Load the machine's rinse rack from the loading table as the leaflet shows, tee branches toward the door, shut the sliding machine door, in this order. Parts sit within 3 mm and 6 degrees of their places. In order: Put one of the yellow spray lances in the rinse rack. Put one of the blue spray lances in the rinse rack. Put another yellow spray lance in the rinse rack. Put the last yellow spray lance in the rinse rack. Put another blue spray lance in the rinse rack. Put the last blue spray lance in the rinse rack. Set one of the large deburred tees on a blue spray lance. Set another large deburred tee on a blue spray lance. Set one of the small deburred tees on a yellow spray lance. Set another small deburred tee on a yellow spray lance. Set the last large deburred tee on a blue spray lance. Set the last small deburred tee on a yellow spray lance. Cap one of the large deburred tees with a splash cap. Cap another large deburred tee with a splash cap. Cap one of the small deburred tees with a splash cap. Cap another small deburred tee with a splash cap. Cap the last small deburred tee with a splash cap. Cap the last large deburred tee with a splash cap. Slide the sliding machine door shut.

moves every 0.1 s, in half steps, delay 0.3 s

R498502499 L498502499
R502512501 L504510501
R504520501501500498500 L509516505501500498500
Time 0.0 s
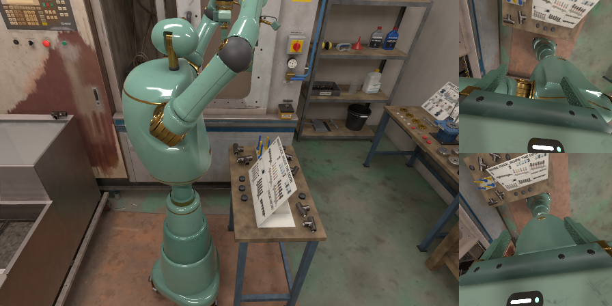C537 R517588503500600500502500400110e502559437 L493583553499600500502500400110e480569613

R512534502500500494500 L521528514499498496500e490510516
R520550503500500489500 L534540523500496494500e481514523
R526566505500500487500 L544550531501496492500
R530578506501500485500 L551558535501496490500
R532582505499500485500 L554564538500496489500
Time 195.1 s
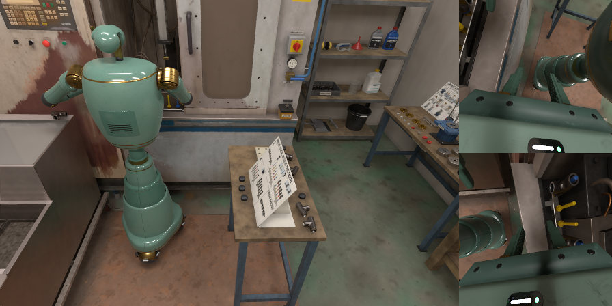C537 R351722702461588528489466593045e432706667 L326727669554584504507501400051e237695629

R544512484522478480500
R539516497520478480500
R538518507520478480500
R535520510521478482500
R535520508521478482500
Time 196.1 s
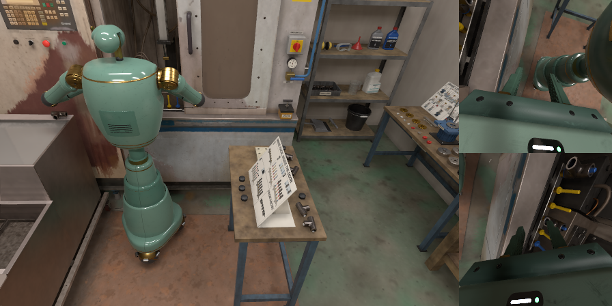C537 R373726698476582551441446559045e453704659 L326727669554584504507501400051e237695629

R535518508521480482500
R533518508523478483500
R533518508524478481500
R533516508522478480500
R533516510521478482500
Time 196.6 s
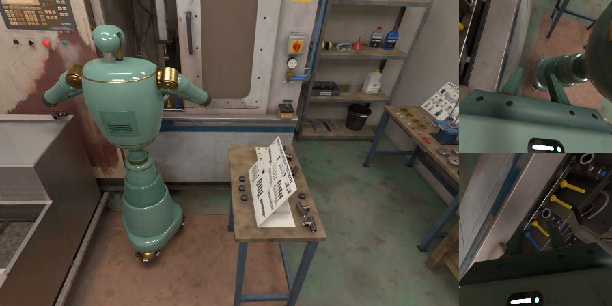C537 R382730700478575563422448535045e464700654 L326727669554584504507501400051e237695629

R535516510523478483500
R535516508523480483500
R531518507521480482500
R530518506521480482500
R527516508521480484500
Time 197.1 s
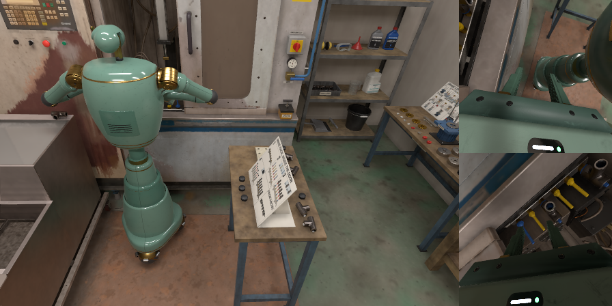C537 R391733703476564573409458507045e474694649 L326727669554584504507501400051e237695629

R524514504517482487500
R518512502512488490500
R510510501506494494500
hold
R500506500502498501500
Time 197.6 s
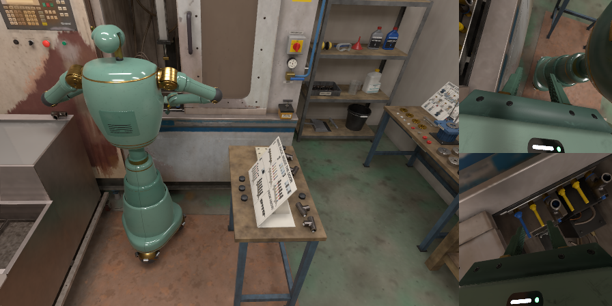C537 R399736705471554579405472484045e481688643 L326727669554584504507501400051e237695629

hold
R500504500500500500500
R500504500
hold
hold
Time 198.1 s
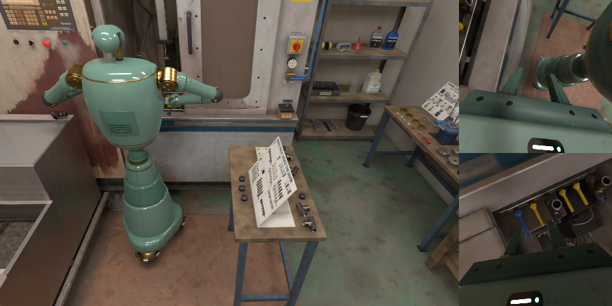C537 R399737705470553580405474481045e483687642 L326727669554584504507501400051e237695629

B498500500
B494499500
B490498500
B486497500
B481496501
B477495501
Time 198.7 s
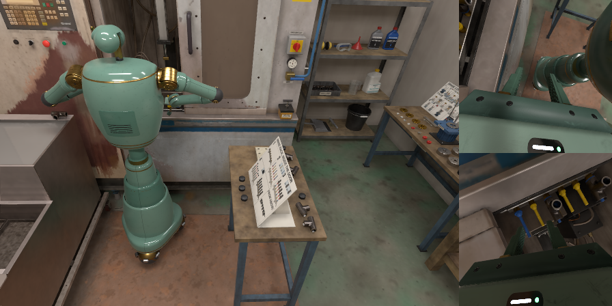C537 R399737704470553579405474481045e483687641 L326727668554584504507500400051e237695628

B473494500
B469494500
B465493501
B461492501
B457491501
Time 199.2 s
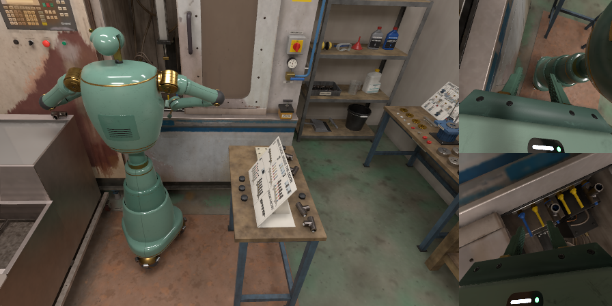C537 R402736693470553579405474481045e485687631 L329727657554584504507500400051e240695617

B454490501
B451490501
B448489501
B444489501
B441488501
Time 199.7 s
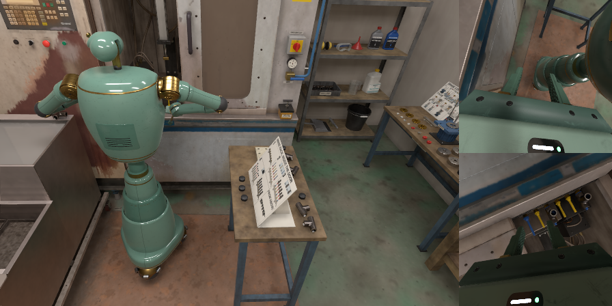C537 R407736672470553579405474481045e490687610 L334727635554584504507500400051e245695595

B439487501
B437487502
B435487502
B433486501
B430486501
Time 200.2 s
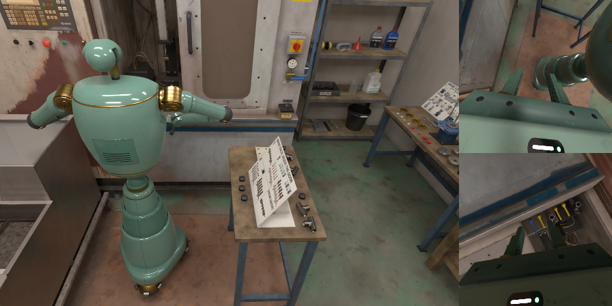C537 R414736642469553579405474481045e497687580 L341727605554584505508501400051e252695564

B429485501
B428485502
B427485502
B426485501
B425484501
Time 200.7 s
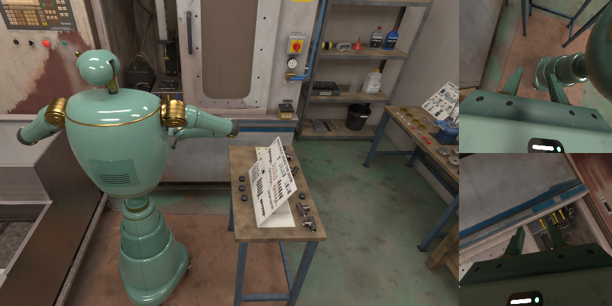C537 R422736606469553579405474480045e506687544 L349727569554584505508501400051e261695527

B425484502
B425485502
B426485501
B426485501
B426485502
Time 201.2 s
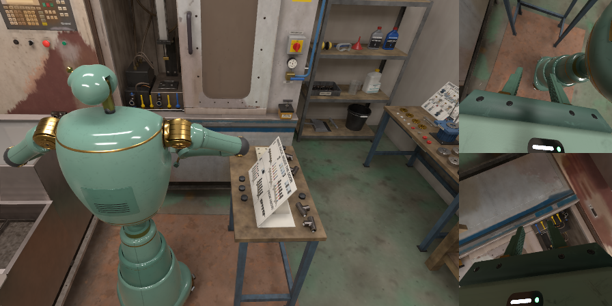C537 R431736566469553579406474479045e516687505 L359727529554584505509501400051e271695487

B427485502
B429485501
B431486501
B432486502
B434486502
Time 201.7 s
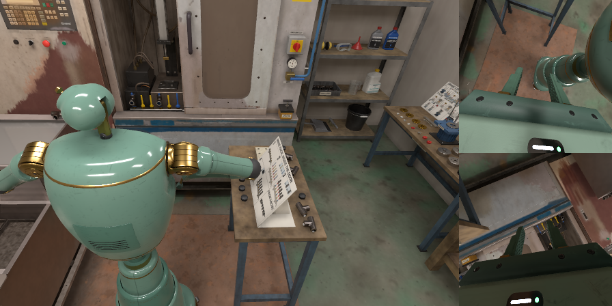C537 R441736527468553579406474479045e525687467 L369727489554584506509501400051e280695447

B436487501
B438487501
B442488501
B444489501
B446489501
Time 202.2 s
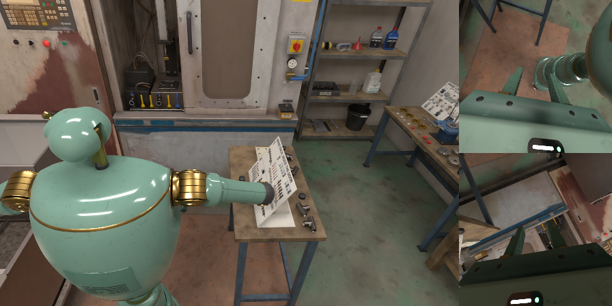C537 R449736495468553579406474478045e535687432 L377727457554584506510501400051e290695411

B450489501
B454490501
B458491501
B460492501
B464493501
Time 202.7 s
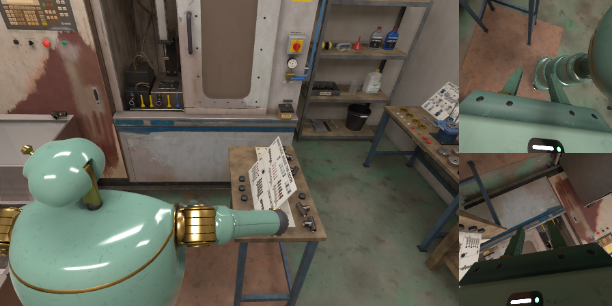C537 R457736462467552579406474478045e542687404 L385727423554584506510501401051e298696382

B468494501
B472494500
B477495500
B480496500
B484497500
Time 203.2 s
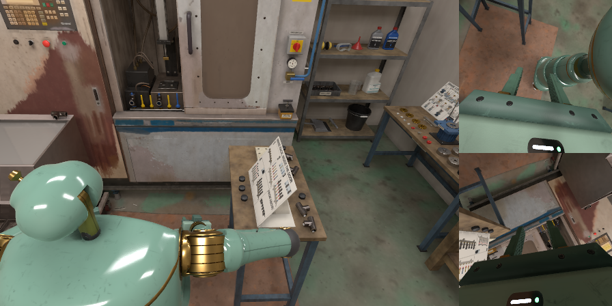C537 R462737442467553578406474478045e547687384 L391727403554584506511501401051e304696362

B489498501
B494499501
hold
B500498500
B500494500
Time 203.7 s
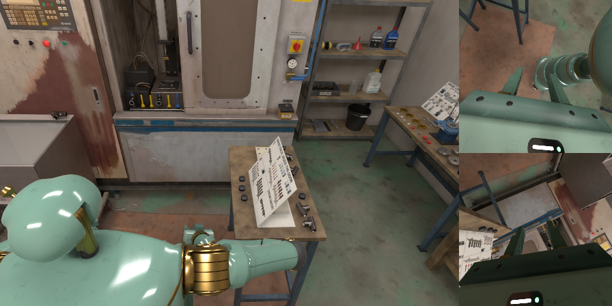C537 R465736432467553578406474478045e550687375 L393727393554584507511501401051e306696352

B500490500
B500487500
B501484501
B501480501
B501476501
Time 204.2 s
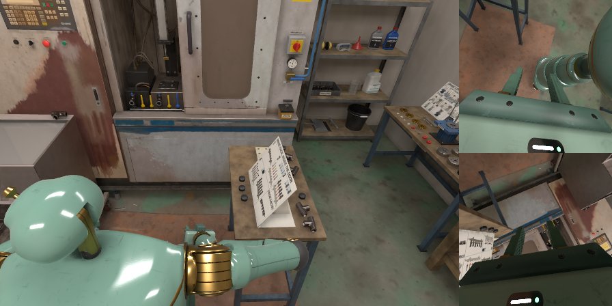C537 R467737432467553578406474478045e552687374 L395727393554584506511501401051e309696351

B500473501
B500469501
B501466501
B501463501
B501461501
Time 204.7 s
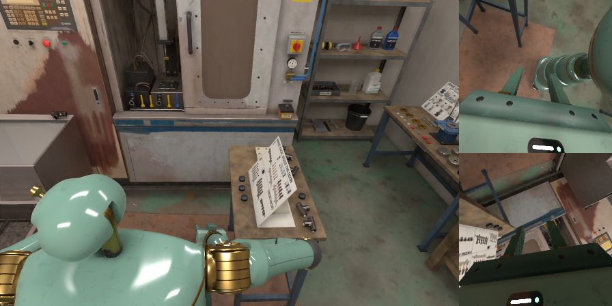C537 R478737433467553578406474477045e563687376 L407727394554584507511501401051e320696352

B501458502
B501455502
B501453502
B501451502
B501449502
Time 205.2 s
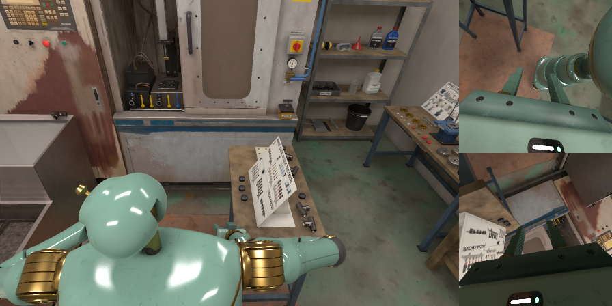C537 R498737435466553578406474477045e583687378 L426727396554584507512501401051e340696353

B501447502
B501446502
B501445502
B501444502
B501443502
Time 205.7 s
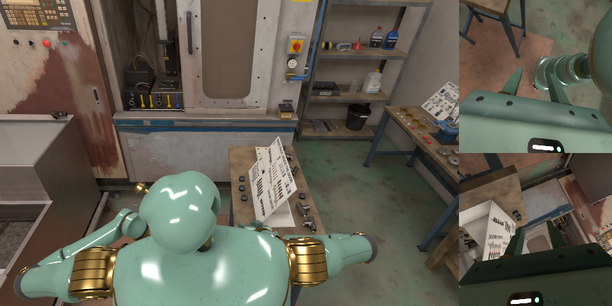C537 R524737438466553578406474476045e610687382 L453727398554584507512501401051e367696355

B501442502
B501442502
B501442502
B501443502
B501443502
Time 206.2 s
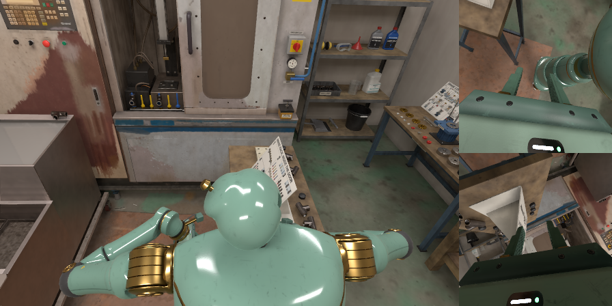C537 R553737442465553578407474475045e639687386 L482727401554584508513501401051e397696357

B502444502
B502445502
B501446502
B501448502
B501450502
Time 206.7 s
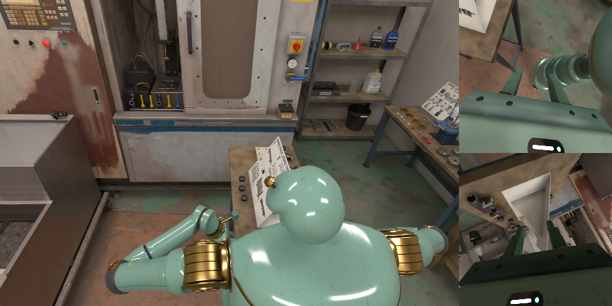C537 R583737445465553577407474475045e669687390 L513727404554584508514501401051e427696360

B501452501
B501453501
B501456502
B501459502
B501461501
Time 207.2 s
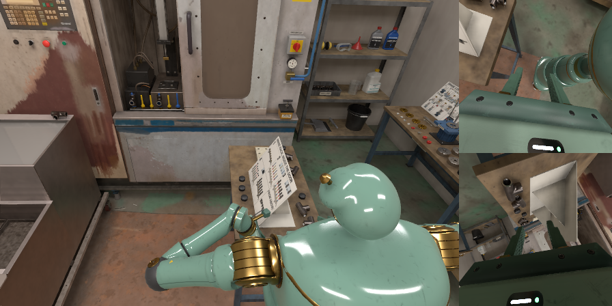C537 R610737449464553577407474474045e697687394 L540727407554584508514501401051e454696362

B500464501
B500467501
B501470501
B501474502
B501478501
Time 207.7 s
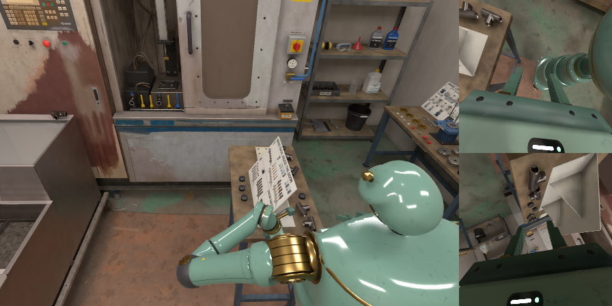C537 R631737452464553577407474474045e718687398 L561727410554584509515501401051e476696364

B500482501
B500485501
B500488500
B500491500
hold
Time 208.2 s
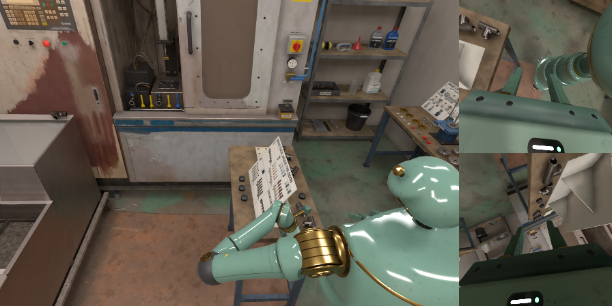C537 R644737454463553577407474473045e730688400 L574727411554584509515501401051e487694363

hold
hold
hold
hold
hold
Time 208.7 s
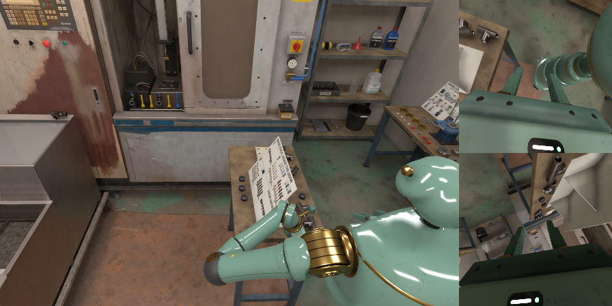C537 R648737454463553577407474473045e734689401 L578727412554584509516501401051e491694363

hold
hold
hold
hold
hold
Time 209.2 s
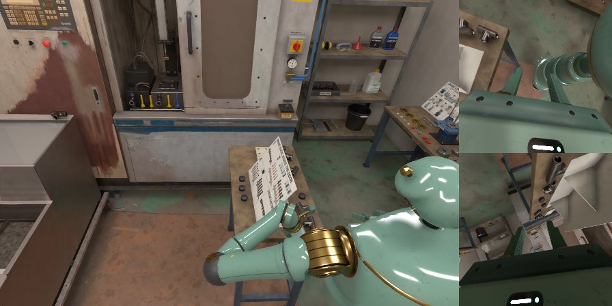C537 R648737454463553577407474473045e734689401 L578727412554584509516501401051e491694363

L497502501501502498500
L506500502504506495500
L518498504508514490500
L528496506512520485500
L538492507517526481500e516520514
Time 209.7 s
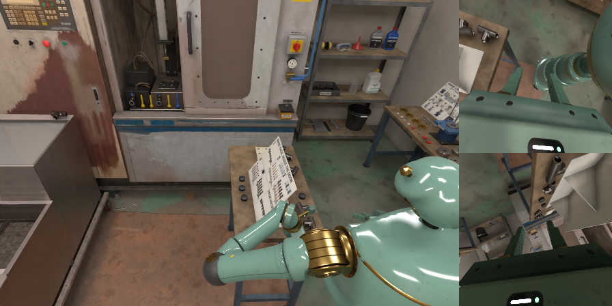C537 R648737454463553577407474473045e734689401 L578727412554584509515501401051e491694363

L547488506524530475500
L556482509530532468500e522524514
L562476511536532464500
L564466517544530460500e529530515
L567460522552526457500e531532515
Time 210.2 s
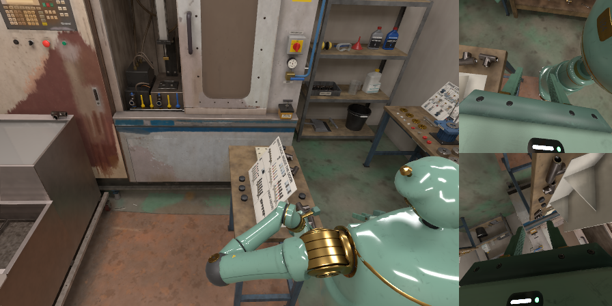C537 R648737454463553577407474473045e734688401 L588725413567573508496514401051e494697364

L566454528557520454500e535534515
L560450534561512454500e540536512
L552448546566500458500e543536511
L541450557567488460500e543538511
L530458566567476467500e545536510
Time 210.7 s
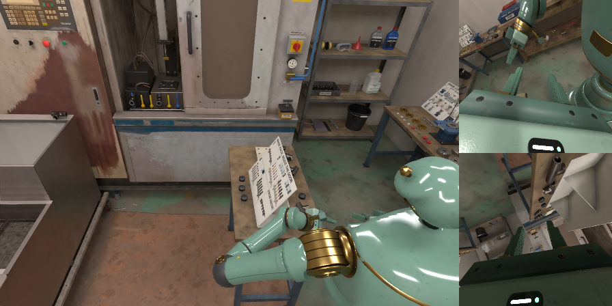C537 R648737454463553577407474473045e734689401 L606716418591540512485558420051e499703367

L515472576564464476500e546536508
L505486580560452485500e548532509
L498504584554444498500
L489522585547438512500e547524517
L482540581540436525500e544520520
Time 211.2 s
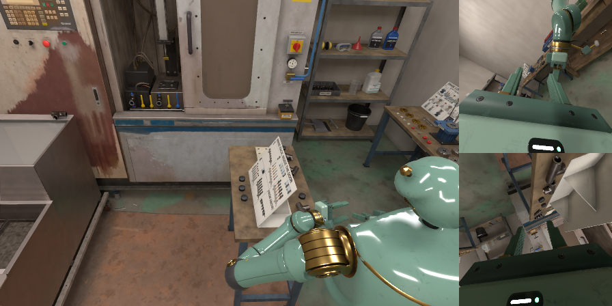C537 R648737454463553577407474473045e734689401 L618703433593497536515594469051e509712369

L478564573528436540500e543516522
L476576561520438552500e546518519
L477592547509444563500e550520514
L480600531502454571500
L481602517494464576500e553518506
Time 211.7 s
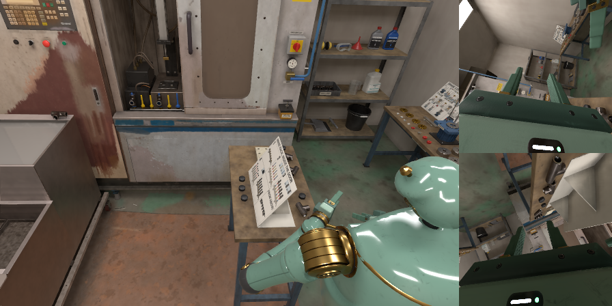C537 R648737454463553577407474473045e734689401 L616708454565486575502599517051e521719370

L482602504489472579500
L486598491483480577500
L489588483482488574500
L489578477479496571500
L490568475479502565500
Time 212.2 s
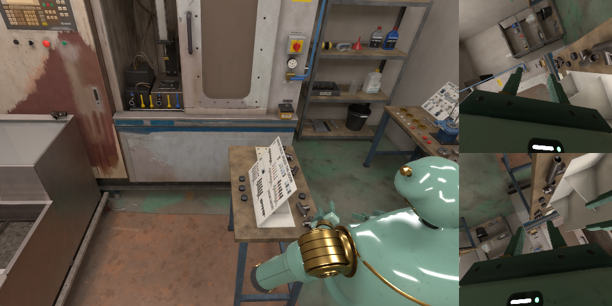C537 R648737454463553577407474473045e734689401 L611732460531516594436577508051e531722373

L492558474480504557500
L494546475483506547500
L495536479485506537500
L495528485488506528500
L497520490491504518500
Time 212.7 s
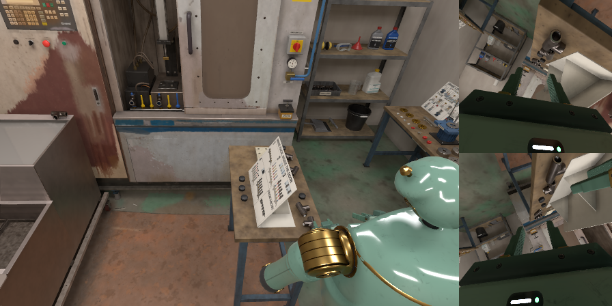C537 R648737454463553577407474473045e734689401 L609751454508544589403524497051e539724374

L498512495494502511500
hold
L497502501500500500500
hold
hold
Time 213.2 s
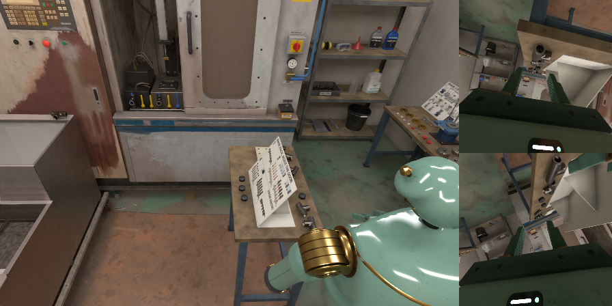C537 R648737454463553577407474473045e734689401 L609757450501554584400500500051e542725374

hold
hold
L494502504
L494500506
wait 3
L498510506500500500492
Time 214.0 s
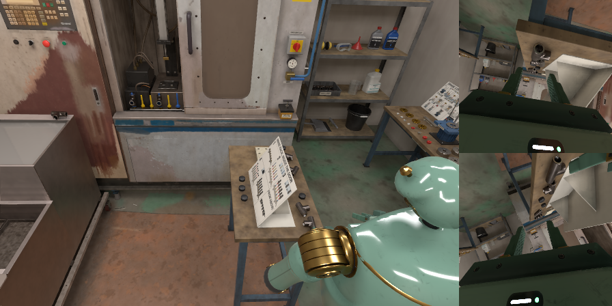C537 R648737454463553577407474473045e734689401 L609757450500554584400500500051e542725374

L498518512
L497532520500502500500
L497544527
L496548530500502500500
L496546530499502497500
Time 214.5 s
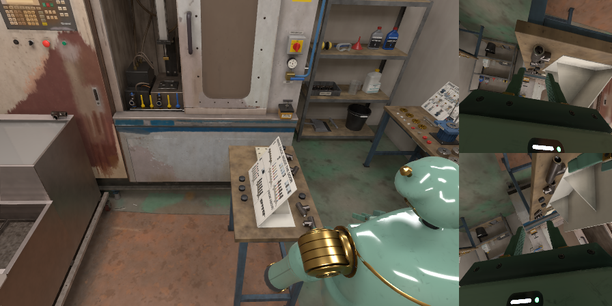C537 R648737454463553577407474473045e734689401 L609759452500554584400500500043e542724375

L496536524
L495524513498502499500
L495510507
L497504503
hold
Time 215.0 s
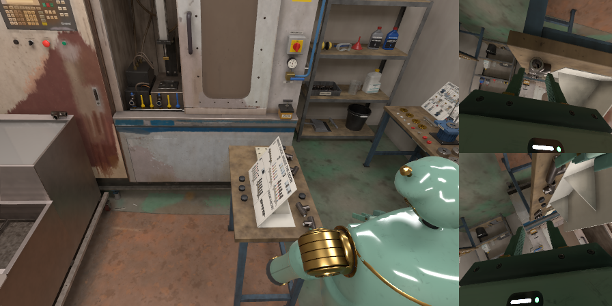C537 R648737454463553577407474473045e734689401 L608769459502554584400501502043e544723379

hold
L499504504
hold
L498506506
L497508508
L499510510
L499510510
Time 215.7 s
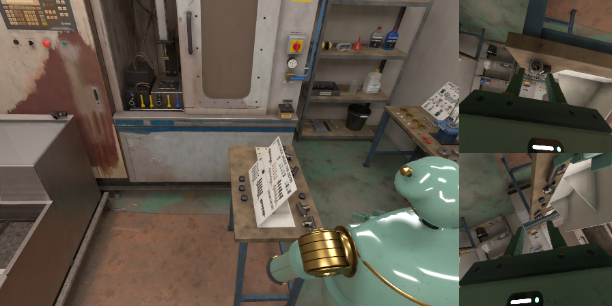C537 R648737454463553577407474473045e734689401 L608770459502554584400501502043e544723380

L499510510
L499510510
L499510510502500501500
L499510510
L500510511
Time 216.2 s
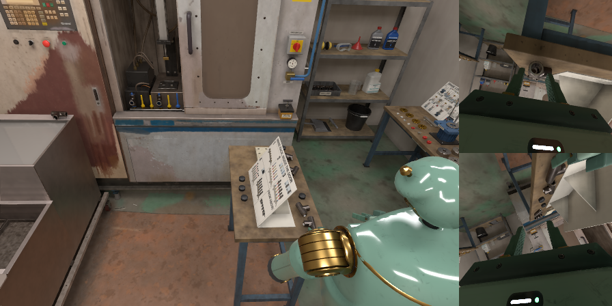C537 R648737454463553577407474473045e734689401 L608772462502554584400501502043e545722382

L499510510
L499510510
L499510510
L499508510
L497508509
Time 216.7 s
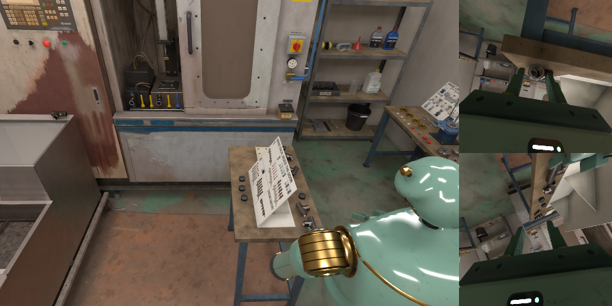C537 R648737454463553577407474473045e734689401 L609774464502553585400500502043e547722383

L499508510
hold
L499504504
hold
hold
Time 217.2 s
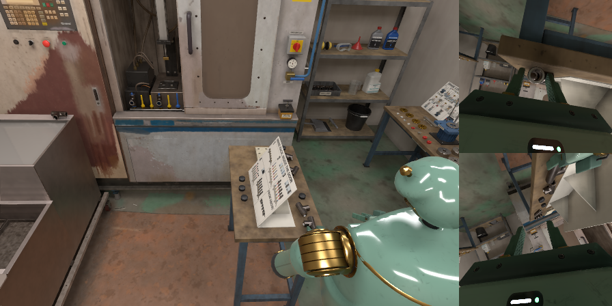C537 R648737454463553577407474473045e734689401 L609776466502553585400500502043e549721385

L497502501500500500460
L497502501500500500460
L497502501498500499466
hold
hold
hold
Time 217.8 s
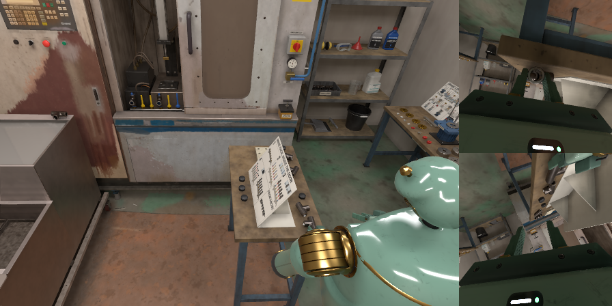C537 R648737454463553577407474473045e734689401 L609776466502553585400500502031e549721385

L497502503
L497498503
L497492503
L499484502
L499480502
L499478502
L497478501
